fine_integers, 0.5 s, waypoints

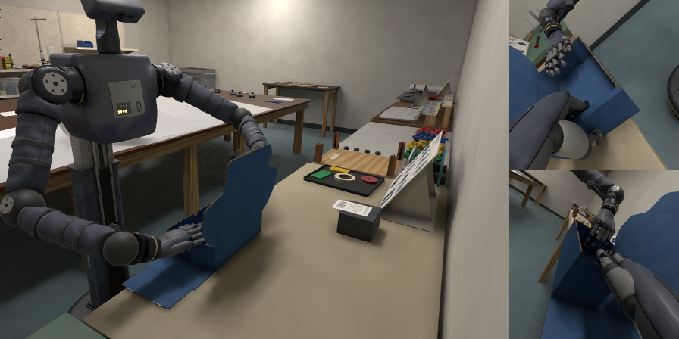R 488 -150 811, 2 47 -88, 22 86 47, 29, tips 50 105 76, 27 143 97, 4 153 102, -18 145 98, -41 122 86. L 496 102 837, 0 0 -100, 2 100 0, 4, tips 17 -47 120, 23 -66 127, 3 -66 126, -12 -70 121, -27 -81 109. Base. Camera 1035 -721 1347, -48 81 -34, 85 52 3
48842,-15035,81097,-3335,-29940,-7556,2857,5006,10479,7553,2673,14340,9691,434,15331,10171,-1779,14468,9760,-4068,12211,8596,49567,10209,83667,-313,-31407,-62,403,1666,-4694,12035,2344,-6622,12661,295,-6572,12581,-1241,-6956,12109,-2731,-8117,10934,0,0,0

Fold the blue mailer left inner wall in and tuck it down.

47244,-18573,85435,-6528,-29419,-7330,2965,5407,10361,7624,2660,14414,9636,425,15376,10154,-1764,14442,9722,-3970,12261,8530,49600,9714,83603,-343,-31375,-43,0,1888,-6680,10927,2302,-5971,12516,364,-6051,12468,-1246,-7015,12112,-2732,-8119,10936,2,0,-7
